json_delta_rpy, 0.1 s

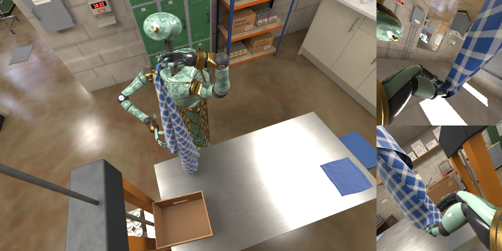R 354 82 175, -22 96 -18, 98 22 0, 44, tips 13 11 104, 18 67 105, 3 68 105. L 367 198 773, 89 -32 32, 34 94 0, 0, tips 13 -34 105, 19 -43 106, 3 -38 105. Camera 722 527 1122, -44 -34 -83, -46 88 -11

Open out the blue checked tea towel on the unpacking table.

{"right": {"position": {"x": -2.7, "y": 9.2, "z": -2.4}, "rotation": {"roll": -0.1, "pitch": 0.0, "yaw": -0.3}, "grip": 0.55}, "left": {"position": {"x": 0.2, "y": 0.8, "z": -0.3}}}
